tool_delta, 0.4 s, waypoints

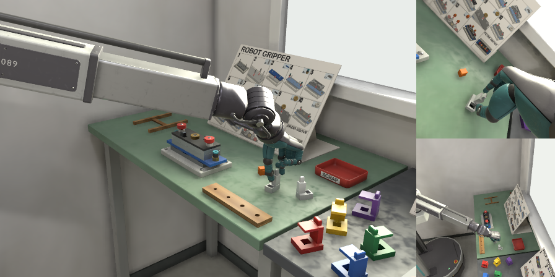R 171 483 957, 0 100 0, 69 0 73, 14, tips 15 25 122, 15 70 123, 6 36 87, -9 31 78, -18 32 70. Base. Camera 529, 0 38 93, 100 0 0

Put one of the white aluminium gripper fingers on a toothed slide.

R500500507500500500499t500502500i500499500m500499499r500500500l501500500
